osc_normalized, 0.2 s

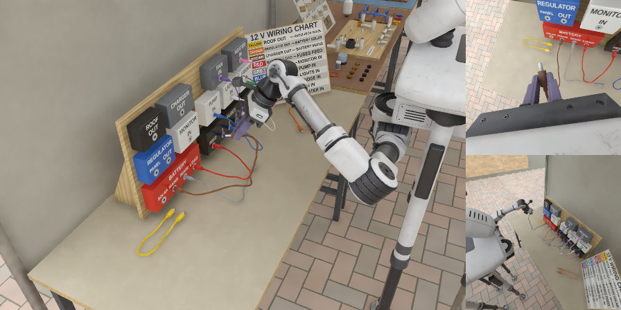R 627 286 357, 48 29 -83, 49 -87 -2, 16. Base. Camera 145 1166 1051, 39 -69 -61, -88 -46 -4

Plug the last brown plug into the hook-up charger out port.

[0.029, -0.156, 0.125, 0.011, -0.004, -0.188, 1.00, 0.000, 0.000, 0.000]
